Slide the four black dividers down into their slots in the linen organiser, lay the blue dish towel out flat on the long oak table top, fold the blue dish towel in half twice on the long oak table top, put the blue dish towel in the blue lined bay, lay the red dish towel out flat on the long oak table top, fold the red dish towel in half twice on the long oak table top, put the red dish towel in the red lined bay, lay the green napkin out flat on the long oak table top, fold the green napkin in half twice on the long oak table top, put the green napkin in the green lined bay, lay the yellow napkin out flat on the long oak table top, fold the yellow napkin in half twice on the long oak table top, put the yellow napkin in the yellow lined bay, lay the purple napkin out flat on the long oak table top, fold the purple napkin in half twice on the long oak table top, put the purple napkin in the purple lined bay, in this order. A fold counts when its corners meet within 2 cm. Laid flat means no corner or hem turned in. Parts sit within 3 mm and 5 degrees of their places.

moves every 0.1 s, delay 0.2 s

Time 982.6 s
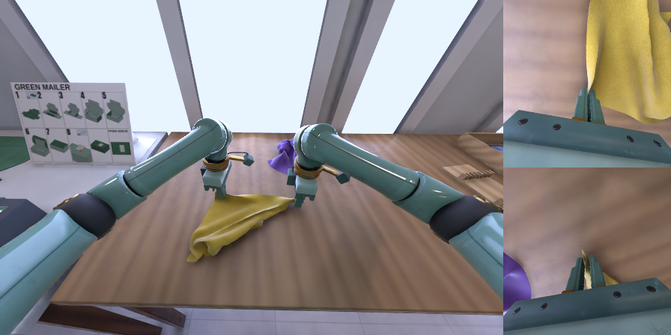C542 R537607327499600498484498401012e596567289 L479607335499600498485498401002e424571293 E500542

R500486498499498500500 L500484497499499500500
R500489499 L500488498500499500500
R499493499500499500500 L500492498500499500500
hold
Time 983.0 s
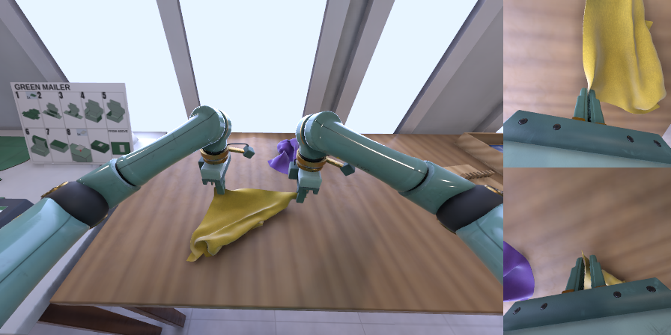C542 R537601327500600497486497401012e597562290 L479600333499600497486497401002e422565295 E500542

hold
hold
hold
R500495498500499500500 L500495497
R500490496 L500490494501499500500e497496501
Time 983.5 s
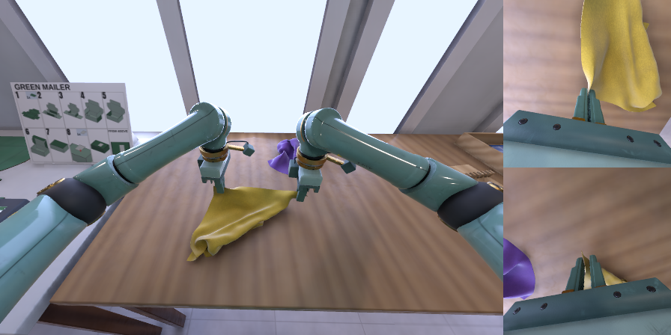C542 R537600327500600497487497401012e597560290 L479599333499600497487497401002e422563295 E500542

R500482494502498500500 L499483490501497500500e494490501
R500475492502496500500 L499477487502496500500
R501471490502496500500 L499472485502496500500
R501471490502496500500e505481501 L499470483502496500500
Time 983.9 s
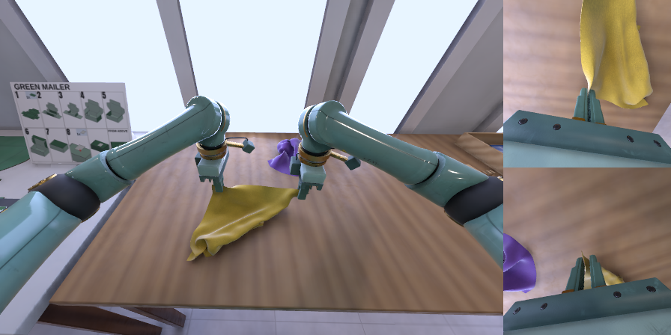C542 R537594325500600499490499401012e598557291 L479593330499600499490498401002e420561295 E500542

R501471490502496500500e504481501 L499469483502496500500
R500471490502496499500e504478501 L498470484501496500500
R500470489502496499500e503476500 L498470485502496500500e491467499
R499469489503497500500e505472498 L499469486503497500500e492465497
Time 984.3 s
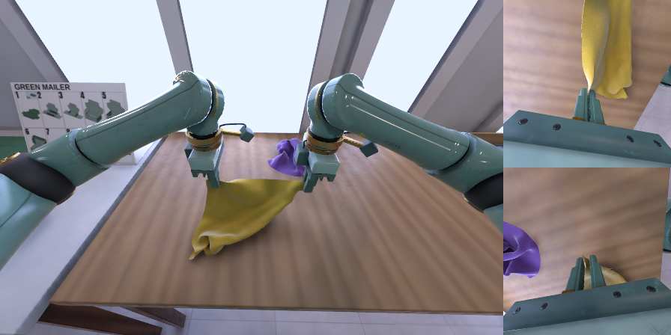C542 R537581321500600503496503400012e600549291 L478580323500600503496503400002e415549296 E500542

R500468489504499500500e506467496 L500468487504498500500
R500468490505500500500 L501467489504500500500
R500467490505500500500 L501467490505500500500
R500466490505500500500 L500467490505500500500
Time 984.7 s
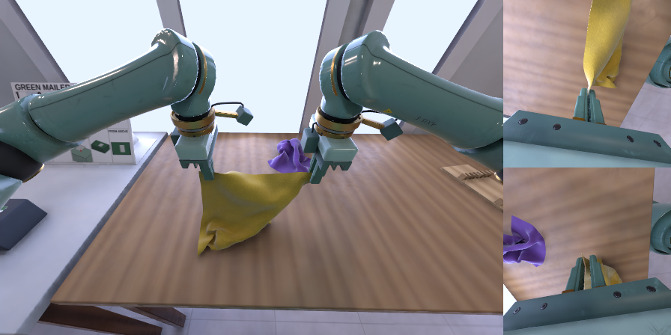C542 R537568316500600508499508400012e602536291 L478567318499600508500508400002e412536296 E500542

R499466489505500500500 L500467489505500500500
R499466489505500500500e502467490 L500467489505500500500
R499466489505499500500 L500467489505500500500e497468489
R499467489505500500500 L500467490505500500500
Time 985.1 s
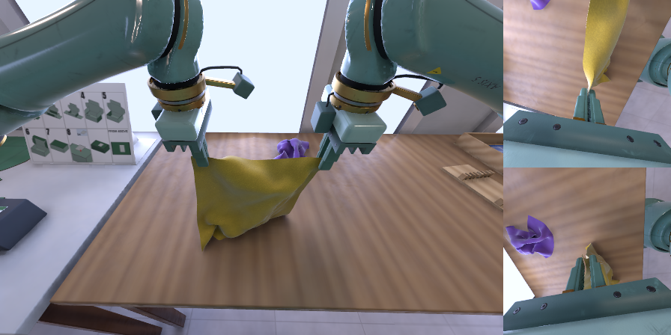C542 R537553312500599516499516401012e603524288 L478553313499599516499516401002e411523293 E500542

R500468489505500500500 L500468490505500500500
R500471491504500500500 L501471490505500500500
R500479494503500500500e500480489 L501477492
R500487496e501485491 L500485495502500500500
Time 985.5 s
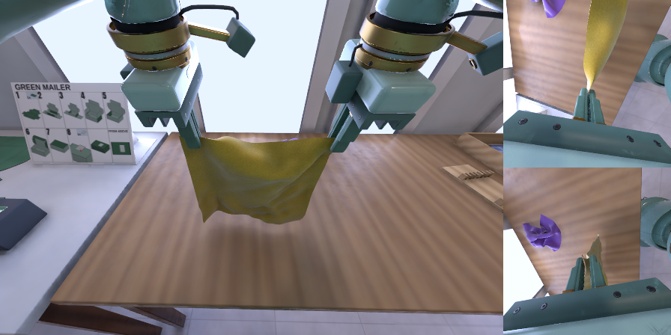C542 R537539308500597524499524403012e604511283 L478539309499597523499523403002e410510288 E500542

R500493498501500500500 L500493498
hold
R500500499
hold
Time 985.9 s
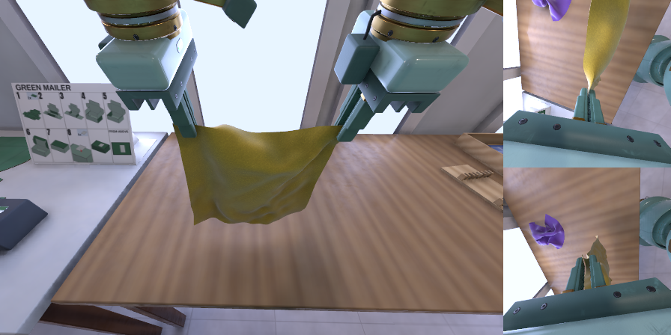C542 R537534307500596526499526404012e604505280 L479534307500597526499526403002e411504286 E500542

hold
hold
hold
R500499499
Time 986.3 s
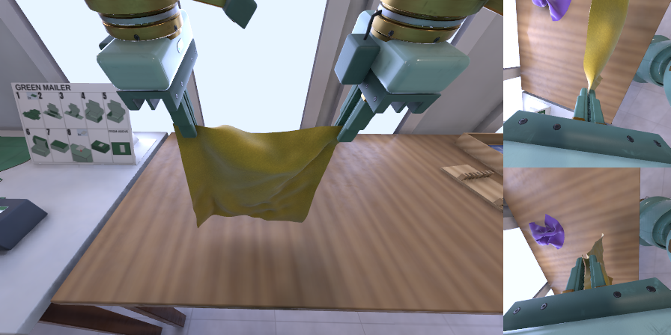C542 R537534306500596526499526404012e604505280 L479534307500597526499526403002e411504286 E500542

hold
hold
hold
hold
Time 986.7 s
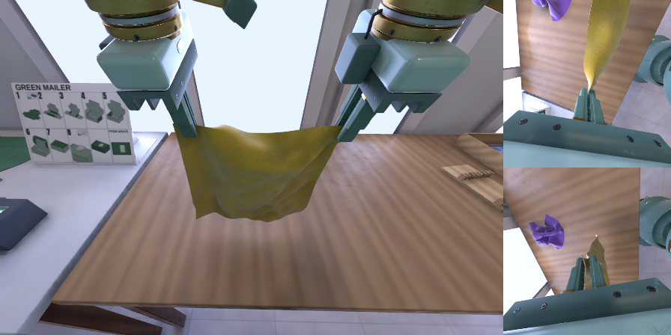C542 R537534306500596526499526404012e604505279 L479534307499597526499526403002e411504286 E500542

hold
hold
hold
hold
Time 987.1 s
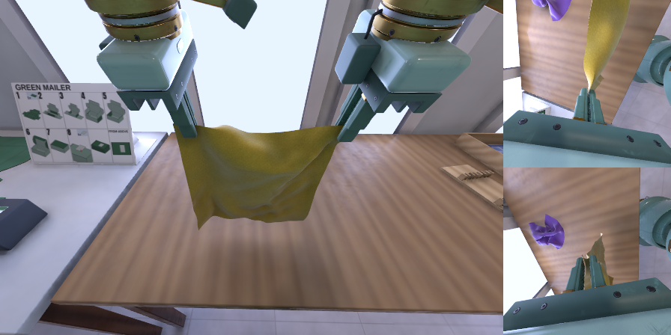C542 R537534306500596526499526404012e604505279 L479534307500597526499526403002e411504286 E500542

hold
hold
hold
hold
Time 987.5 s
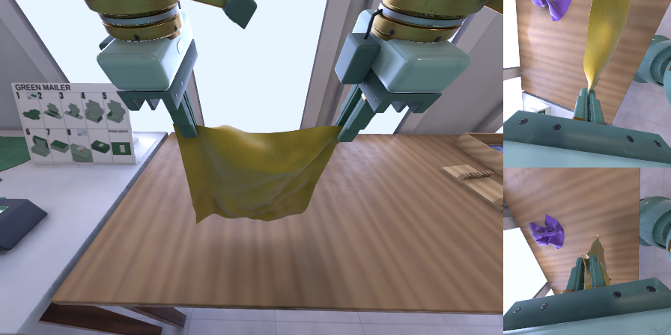C542 R537534306500596526499526404012e604505279 L479534307500597526499526403002e411504286 E500542

hold
hold
hold
hold
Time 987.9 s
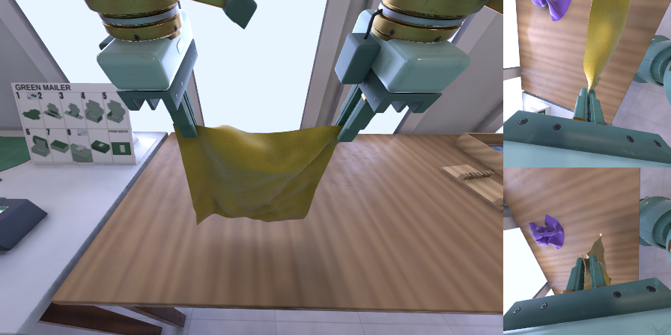C542 R537534306500596526499526404012e604505279 L479534307500597526499526403002e411504286 E500542

hold
hold
hold
hold
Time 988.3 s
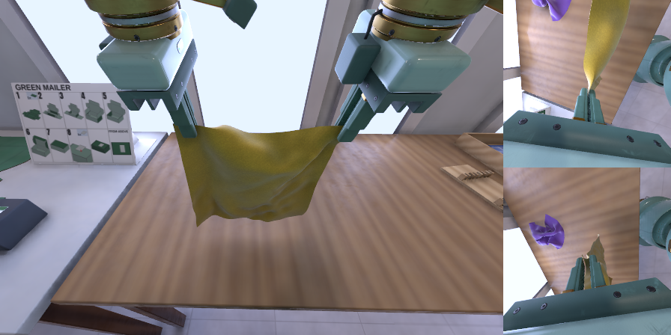C542 R537534306500596526499526404012e604505279 L479534307500597526499526403002e411504286 E500542

hold
hold
hold
B499500500
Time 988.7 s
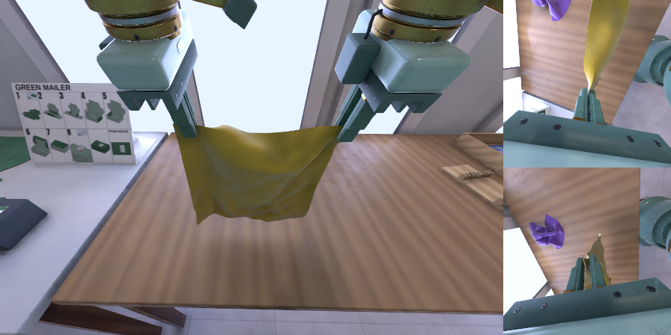C542 R537534306500596526499526404012e604505279 L479534307499597526499526403002e411504286 E500542

B490501499
B476502498
B463503498
R500497495 B456504497
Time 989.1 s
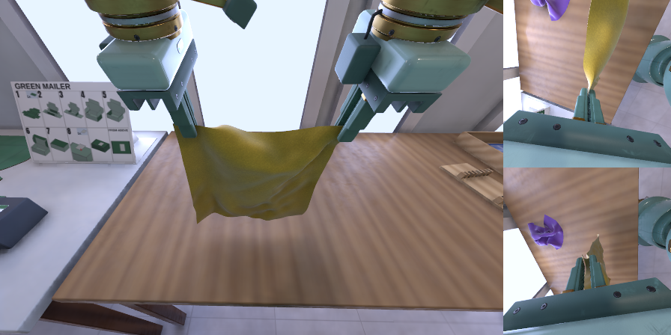C542 R537535306500597526499526403012e604504280 L478534307499597525499525403002e411504286 E500542

B458504497
B468503498
B483501499
hold
